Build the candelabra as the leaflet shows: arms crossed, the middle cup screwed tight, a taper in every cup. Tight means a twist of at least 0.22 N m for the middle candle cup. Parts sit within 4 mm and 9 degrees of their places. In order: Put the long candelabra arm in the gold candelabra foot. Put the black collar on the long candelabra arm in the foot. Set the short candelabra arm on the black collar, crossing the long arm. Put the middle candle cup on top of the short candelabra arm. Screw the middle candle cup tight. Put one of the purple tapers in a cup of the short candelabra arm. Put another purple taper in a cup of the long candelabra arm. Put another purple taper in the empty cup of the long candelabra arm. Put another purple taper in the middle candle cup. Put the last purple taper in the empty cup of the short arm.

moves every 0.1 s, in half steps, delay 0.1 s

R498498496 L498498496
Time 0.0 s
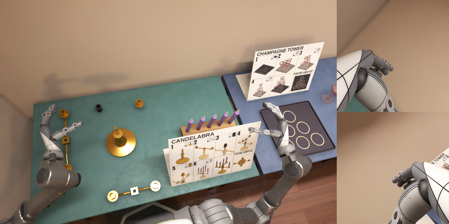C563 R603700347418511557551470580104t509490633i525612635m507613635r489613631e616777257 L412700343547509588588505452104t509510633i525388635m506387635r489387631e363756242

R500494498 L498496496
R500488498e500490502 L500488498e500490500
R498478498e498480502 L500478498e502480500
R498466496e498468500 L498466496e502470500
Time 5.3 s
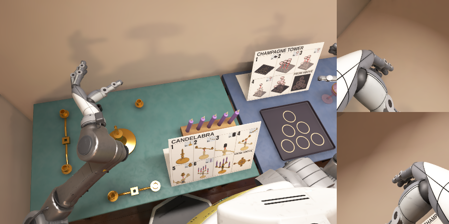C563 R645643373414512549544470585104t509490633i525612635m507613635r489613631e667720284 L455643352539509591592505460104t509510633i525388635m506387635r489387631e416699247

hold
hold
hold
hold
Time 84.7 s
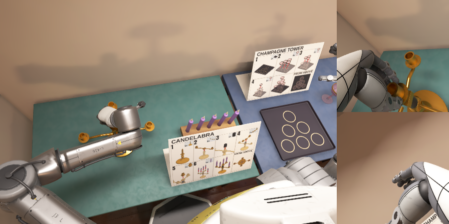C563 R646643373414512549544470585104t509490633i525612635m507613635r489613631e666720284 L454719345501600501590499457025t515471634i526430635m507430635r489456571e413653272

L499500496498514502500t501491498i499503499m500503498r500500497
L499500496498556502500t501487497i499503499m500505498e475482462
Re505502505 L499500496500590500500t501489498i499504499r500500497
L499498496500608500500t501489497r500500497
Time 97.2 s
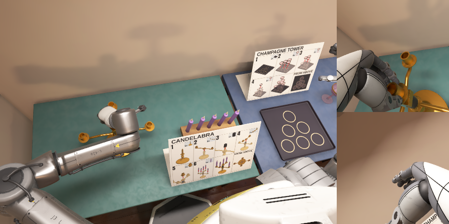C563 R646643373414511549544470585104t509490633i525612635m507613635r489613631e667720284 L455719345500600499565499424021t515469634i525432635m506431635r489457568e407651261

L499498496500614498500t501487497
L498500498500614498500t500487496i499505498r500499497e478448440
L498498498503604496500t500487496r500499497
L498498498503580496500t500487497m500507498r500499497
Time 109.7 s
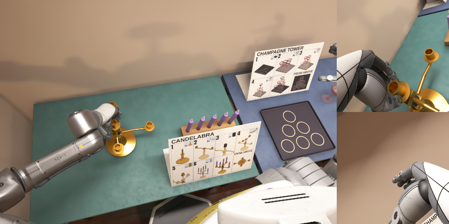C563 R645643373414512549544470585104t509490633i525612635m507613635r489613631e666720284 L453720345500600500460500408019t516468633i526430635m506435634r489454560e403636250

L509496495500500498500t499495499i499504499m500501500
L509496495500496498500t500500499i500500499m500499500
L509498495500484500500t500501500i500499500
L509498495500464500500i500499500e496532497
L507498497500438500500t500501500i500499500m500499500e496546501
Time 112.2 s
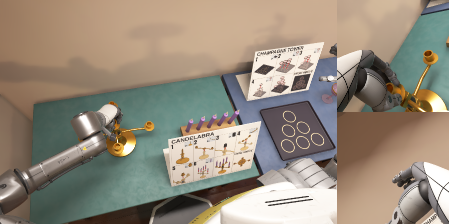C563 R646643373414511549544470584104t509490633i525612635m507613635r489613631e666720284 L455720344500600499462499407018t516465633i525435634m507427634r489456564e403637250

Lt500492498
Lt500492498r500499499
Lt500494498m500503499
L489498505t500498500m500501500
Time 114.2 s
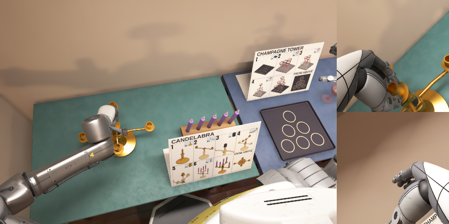C563 R646643373414511549544470585104t509490633i525612635m507613635r489613631e667720284 L454720344500600499486499401019t516468633i525432634m505433633r489456568e402643249

L496496501502558498500t503469488i498515495r500500497
L498496502502534500500t503469488m501510496r500499497
Lt502469487r500499497
Lt502469487r500499497
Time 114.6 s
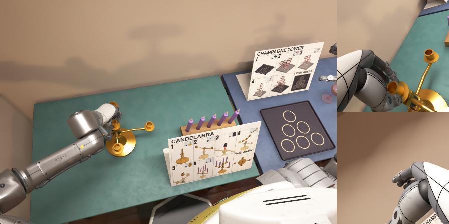C563 R646643373414511549544470585104t509490633i525612635m507613635r489613631e667720284 L454720344500600500461500408019t516468633i525431635m505434633r489456564e403637250

Lt502469487r500499497
Lt501478493i498511497m501507497r500500499
L500496502t500494498i499503499m500502499r500500501
L502496502500496500500t500501500i500499500m500499500
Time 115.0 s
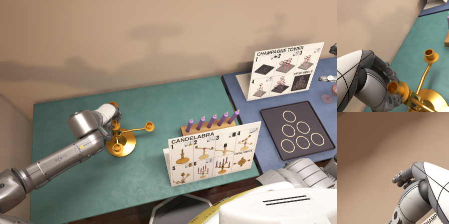C563 R646643373414511549544470585104t509490633i525612635m507613635r489613631e667720284 L454720344500600500461500408020t516468634i525430635m505434633r489455562e403637250

L502498500500468500500
L502498498500438500500t500499500i500499500m500498500
L500498498502420500500t500499499i500498500e497552508
L500498498502424500500t500499500i500501500m501498502r500502509
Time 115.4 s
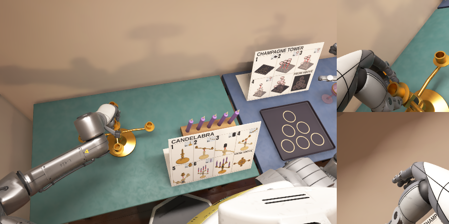C563 R646643373414512549544470585104t509490633i525612635m507613635r489613631e667720284 L454720345500600499489499401024t515471634i525430635m505432633r489455563e402642249

L502498498502448500500t500499500i500503500m502501502
L502498498502474500500t500500501
Li500503500m501504500
L500498498500502500500t500499500i500503501m499500500
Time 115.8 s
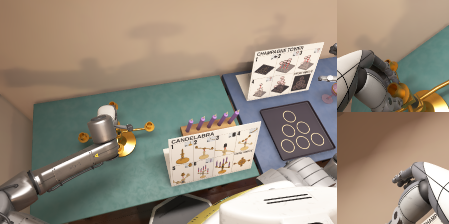C563 R646643373414511549544470585104t509490633i525612635m507613635r489613631e666720284 L454720345500600500521500402025t515473635i525432635m507432636r489457572e403648252

L500500498500524500500i500503501m500499500
L501500496500544500500i500504500
L499498496500558500500t502483496i499506497m500508497r500500498
L496498497500562500500t503470491i498512495m499514494r500500497
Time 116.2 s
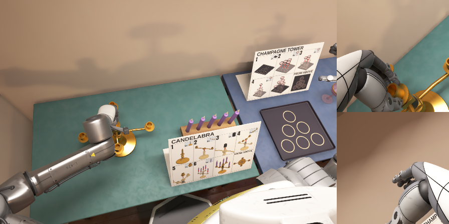C563 R646643373414511549544470585104t509490633i525612635m507613635r489613631e666720284 L454720345500600500494500400023t515472634i526433636m507433635r489457571e402645250

L498498498500560500500t504463485i497517492m499517492e504448503
L496496497500552500500t504464486r500500497
L498496500502532498500t504465486i497517493r500500497
Lt503466487i497519493m500516493r500500497
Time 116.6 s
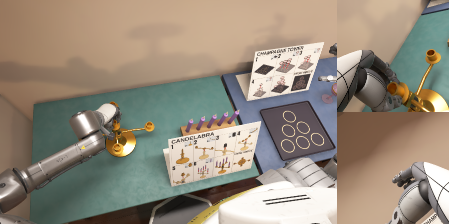C563 R646643373414512549544470585104t509490633i525612635m507613635r489613631e667720284 L454720345500600499462499408019t515469634i525433635m506434635r489457568e403637250

Lt503466486r500499497
L500496498500502500500t503466486r500499497
Lt502475492i498514495m499511495r500500498
Lt500493499i500504499m500503499r500501501
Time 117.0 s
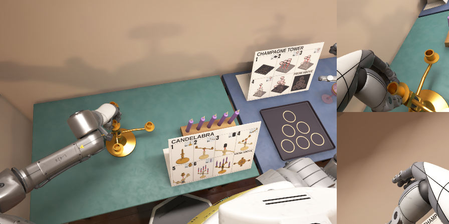C563 R646643373414512549544470585104t509490633i525612635m507613635r489613631e667720284 L454720345500600500461500408019t515469634i525433635m507434635r489456564e403636250

L501498496500496500500t500501500i500499500m500499500r500501502
L501498496498466500500
L501498496500438500500t500500499i499499500m500499500
L501498496502422500500t500500499m500499500
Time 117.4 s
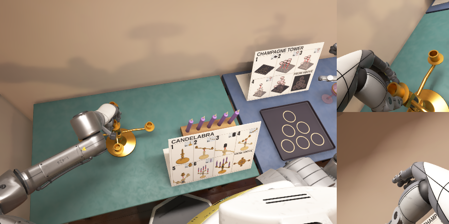C563 R646643373414512549544470585104t509490633i525612635m507613635r489613631e667720284 L454720345500600499476499403023t515471634i525431636m506433635r489457566e403639249

L501498496502424500500t501491499i500504499m500504499r500500505e503544523
L500498498502448500500t502478495i500510497m500511496r500499503
L500500498500474500500t504467488i499516494m499518492r500499499
Lt504464486i498516494m499519491
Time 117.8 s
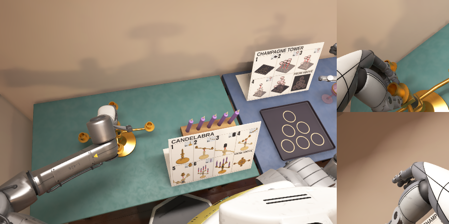C563 R646643373414512549544470585104t509490633i525612635m507613635r489613631e666720284 L454720345501600500519500402021t515470634i526433635m507432636r489456569e403648252

L500500498500502500500t504464486
L500498498502524502500t504465486r500499497
L500498498500544500500t504465486
L500500498500558500500t504465485r500499497
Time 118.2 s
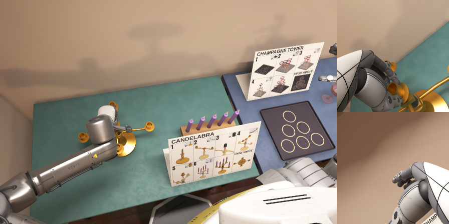C563 R646643373414511549544470585104t509490633i525612635m507613635r489613631e666720284 L454720344500600500506500400019t515469634i526433635m505434635r489455564e403647250

L500500498500562500500t504465485i497516494r500499497e497458490
L503500496500562498500t504465486i497517494m501515492
L505498497500554498500t503466486i497519494r500499498
L507498497500534500500t503466486i497520493m500514493
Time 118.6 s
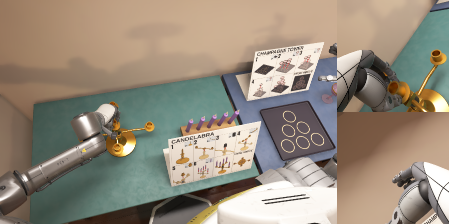C563 R645643373414512549544470585104t509490633i525612635m507613635r489613631e666720284 L453720345500600500465500406018t516468634i525431635m506436635r489454561e403638249

L507498497500514500500t503466486
L507498495t503466486i498520493
Lt503466486m500513493
Lt502476492i499514496m500509496
Lt500493498i499504499m500503499
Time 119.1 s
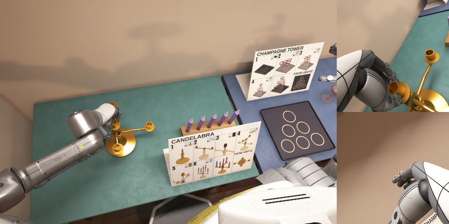C563 R645643373414512549544470585104t509490633i525612635m507613635r489613631e666720284 L454720345500600500461500408018t516468634i525431636m505436635r489454560e403636250

Lt500501500i499500500m500499500
Li499499500
Lm500499500
Lt500500499i500499500m500499500
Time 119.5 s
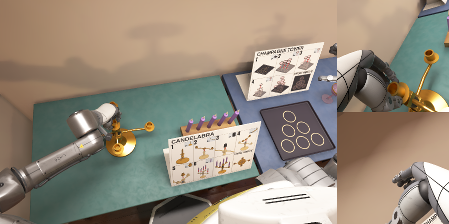C563 R646643373414512549544470585104t509490633i525612635m507613635r489613631e666720284 L454720345500600500460500408023t515471634i524430636m505434635r489454560e403636250

Lt500502500i500497500m500497500
Lt499505500i500493500m501490500r500501504
Lt499508500i501491500m502485500r500501506
Lt499508500i501491500r500501506
